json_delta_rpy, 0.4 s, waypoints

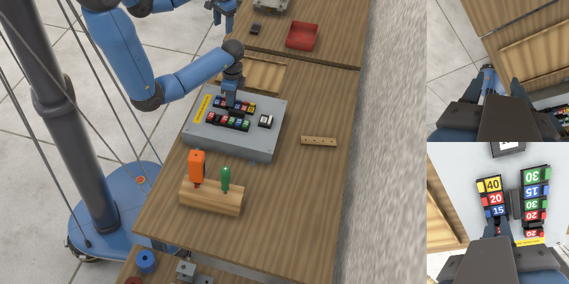R 445 -107 88, 1 0 -100, -64 -77 0, 14. L 550 217 168, 0 0 -100, 29 -96 0, 60. Base. Camera 8 -1027 1102, 24 59 -78, 93 -37 0

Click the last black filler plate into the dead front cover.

{"right": {"position": {"x": 0.1, "y": 0.0, "z": -17.2}, "rotation": {"roll": 0.0, "pitch": 0.4, "yaw": 0.0}}, "left": {"position": {"x": 3.3, "y": -0.2, "z": -2.0}, "rotation": {"roll": 0.0, "pitch": 0.2, "yaw": 0.0}}, "base": {"forward": 0.1, "left": 0.1, "turn_left": 0.0}}
